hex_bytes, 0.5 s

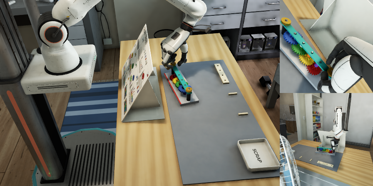R 124 769 1150, 0 100 0, -86 0 -51, 13, tips 26 42 155, 24 92 157, 9 62 105, -14 57 94, -30 55 85. Base. Camera 842, -5 63 78, 100 7 0

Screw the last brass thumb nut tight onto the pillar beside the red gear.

6827BE7FB800800800E6C8008008008008008008008008008008008008008008008017FE7FD
